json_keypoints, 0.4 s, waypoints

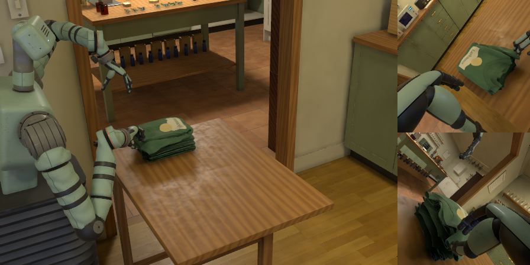R 410 -47 99, 40 30 -86, 70 51 50, 22, tips 13 22 104, 18 57 106, 4 57 105. L 411 161 241, -25 -1 -97, -94 24 24, 81, tips 12 10 103, 18 -89 104, 3 -89 105. Base. Camera -25 -1516 903, 38 81 -45, 90 -44 -5
{"right": {"points": [361.9, -83.1, 203.0, 395.5, -57.8, 88.7, 424.7, -36.1, 109.8], "thumb": [12.8, 22.1, 104.4], "index": [17.6, 56.8, 105.5], "middle": [3.8, 56.7, 104.9]}, "left": {"points": [440.5, 161.8, 357.2, 363.4, 173.3, 253.0, 458.0, 149.0, 228.9], "thumb": [12.4, 10.4, 103.2], "index": [17.9, -88.7, 104.4], "middle": [2.9, -89.0, 105.3]}, "base": [0.0, 0.0, 0.000]}

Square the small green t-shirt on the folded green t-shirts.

{"right": {"points": [349.9, -81.7, 185.1, 392.3, -58.4, 73.3, 422.8, -41.4, 96.3], "thumb": [12.3, 22.3, 104.5], "index": [17.3, 56.4, 104.8], "middle": [3.8, 56.9, 104.9]}, "left": {"points": [440.0, 163.1, 357.2, 363.1, 174.6, 252.9, 457.7, 150.2, 228.9], "thumb": [12.4, 10.1, 103.6], "index": [17.8, -88.7, 104.5], "middle": [3.0, -89.2, 105.2]}}
